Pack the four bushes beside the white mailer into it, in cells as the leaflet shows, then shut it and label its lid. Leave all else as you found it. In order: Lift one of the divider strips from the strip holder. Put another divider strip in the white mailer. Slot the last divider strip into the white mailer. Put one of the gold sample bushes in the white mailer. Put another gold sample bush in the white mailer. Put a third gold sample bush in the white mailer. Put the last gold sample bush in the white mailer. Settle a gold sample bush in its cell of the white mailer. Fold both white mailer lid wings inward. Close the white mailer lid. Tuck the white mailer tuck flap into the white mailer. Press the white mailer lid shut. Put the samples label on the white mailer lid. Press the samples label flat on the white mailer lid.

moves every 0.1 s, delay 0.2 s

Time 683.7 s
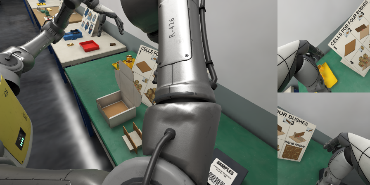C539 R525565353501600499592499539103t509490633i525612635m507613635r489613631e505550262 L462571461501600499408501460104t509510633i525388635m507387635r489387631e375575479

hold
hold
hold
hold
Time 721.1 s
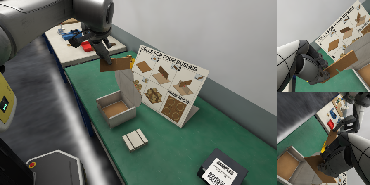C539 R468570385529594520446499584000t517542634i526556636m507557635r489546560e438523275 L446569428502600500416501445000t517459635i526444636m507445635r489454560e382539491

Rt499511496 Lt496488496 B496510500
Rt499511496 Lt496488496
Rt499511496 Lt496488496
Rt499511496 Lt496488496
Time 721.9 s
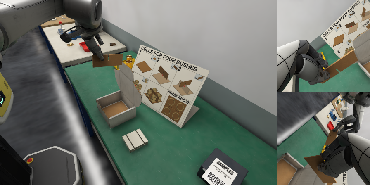C539 R461570392529594520446499584000t517542634i526556636m507557635r489546560e430523283 L439569434501600500416501445000t517459635i526444636m507445635r489454560e374539498

Rt498511496 Lt496488496
Rt498511496 Lt496488496
Rt498511496 Lt496488496
R495503498t498512496 Lt496488496
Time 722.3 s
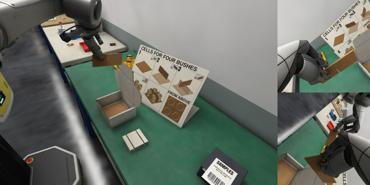C539 R461570392529594520446499584000t517542634i526556636m507557635r489546560e430523283 L438569435501600500416501445000t517459635i526444636m507445635r489454560e374539498

R489513494501499500500t498512496 Lt496488496
R483525489502498500500t498511496 Lt496488496
R479536486503496501500t498511496 Lt496488496
R482544488503496501500t498511496e501516485 Lt496488496
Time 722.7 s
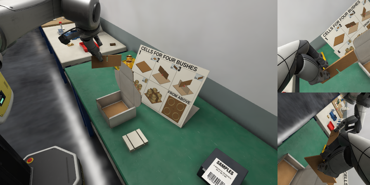C539 R459572391528594520445498584000t517542634i526556636m507557635r489546560e430524281 L438569435501600500416501445000t517459635i526444636m507445635r489454560e374539498

R493549496503496501500t498511496e507515495 Lt496488496
R502551503503496501500t498511496e514517505 Lt496488496
R507552507503496502500t498511496e519519510 Lt496488496
R510551507503496501500t498511496e520521512 Lt496488496
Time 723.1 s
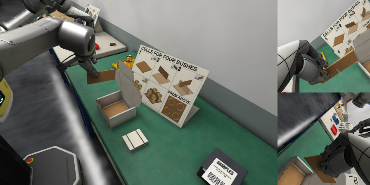C539 R453590387527593526441494581000t517542634i526556636m507557635r489546560e430531275 L438569434501600500416501445000t517459635i526444636m507445635r489454560e374539498

R510550507503496501500t498511496e521523513 Lt496488496
R509546506503497500500t498511496e520524512 Lt496488496
R507537506503498500500t498511496e517521511 Lt496488496
R504525504502498500500t498511496e512516508 Lt496488496
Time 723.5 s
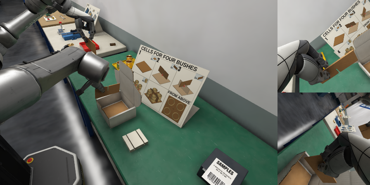C539 R457612390523592531437490577000t517542634i526556636m507557635r489546560e438539279 L439569435501600500416501445000t517459635i526444636m507445635r489454560e374539498

R501512502501499500500t498511496 Lt496488496
Rt498511496 Lt496488496
Rt498511496 Lt496488496
Rt498511496 Lt496488496
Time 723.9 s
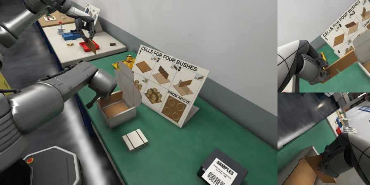C539 R460624392521592534435487574000t517542634i526556636m507557635r489546560e442546282 L439569435501600500416501445000t517459635i526444636m507445635r489454560e374539498

Rt498511496 Lt496488496
Rt498511496 Lt496488496
R499499502t498511496 Lt496488496
Rt498511496 Lt496488496
Rt498511496 Lt496488496
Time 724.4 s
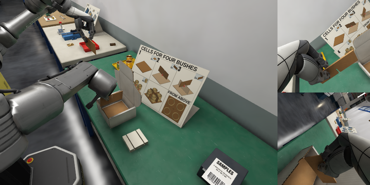C539 R460624392521591534435487575000t517542634i526556636m507557635r489546560e442546282 L438569435501600500416501445000t517459635i526444636m507445635r489454560e374539498

Rt498511496 Lt496488496
Rt498511496 Lt496488496
Rt498511496 Lt496488496
R500501501502503497500t498511496 Lt496488496
R502504502504506493500t498511496 Lt496488496
R502507502505508491500t498511496 Lt496488496
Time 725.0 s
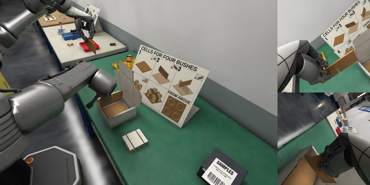C539 R460624392522591535435487575000t517542634i526556636m507557635r489546560e443546282 L438569435501600500416501445000t517459635i526444636m507445635r489454560e374539498

R502510502505508491500t498511496 Lt496488496
R500518501504505494500t498511496m499496498 Lt496488496
R498526501t498511496 Lt496488496
R499530500t498511496 Lt496488496
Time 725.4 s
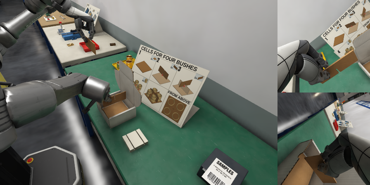C539 R462627393535586537442489580000t517542634i526556636m507557635r489546560e441540283 L438569435501600500416501445000t517459635i526444636m507445635r489454560e374539498

R499529500t497511496 Lt496488496
R498522500t497511496 Lt496488496
R498515500t497511496 Lt496488496
R498510500t497511496 Lt496488496
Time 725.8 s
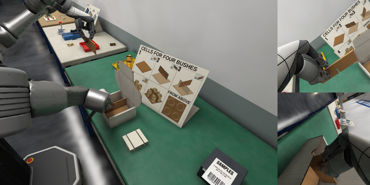C539 R462640393536585538442489581000t517542634i526556636m506557635r489546560e444539291 L439569435501600500416501445000t517459635i526444636m507445635r489454560e374539498

R498508500t497511496 Lt496488496
R498505500t497511496 Lt496488496
Rt497511496 Lt496488496
Rt497511496 Lt496488496
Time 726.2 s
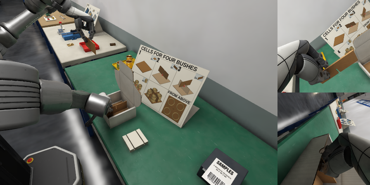C539 R462644393537585538442489581000t517542634i526556636m506557635r489546560e446539295 L438569435501600500416501445000t517459635i526444636m507445635r489454560e374539498

Rt497511496 Lt496488496
Rt497511496 Lt496488496
Rt497511496 Lt496488496
Rt498506498i499496499m500498499 Lt496488496
Rt500501500i500499500m500499500 Lt496488496
Rt500499500i500501500m500501500 Lt496488496
Lt496488496
Rt500499500i500501500m500501500 Lt496488496
Ri500502500m500502500 Lt496488496
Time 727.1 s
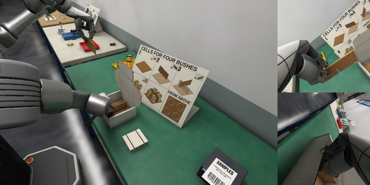C539 R462644393537585538442489581000t517541634i526557636m507558635r489546560e446539296 L438569435501600500416501445000t517459635i526444636m507445635r489454560e374539498

Rt499496500i500505500m500505500 Lt496488496
Rt499492500i500513501m500509500r500498505 Lt496488496
Rt498489500i500514500m500511500r500497507 Lt496488496
Rt498489500i500512499m500511500r500497507 Lt496488496
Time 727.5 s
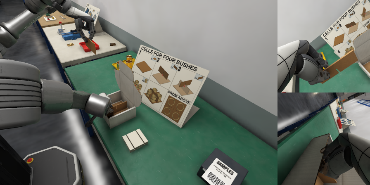C539 R462645393537585538442489581007t516538634i526561636m506562635r489546560e446539296 L438569435501600500416501445000t517459635i526444636m507445635r489454560e374539498

Ri500506499r500499506 Lt496488496
Rt500497500m500504500r500500504 Lt496488496
Lt496488496
Lt496488496
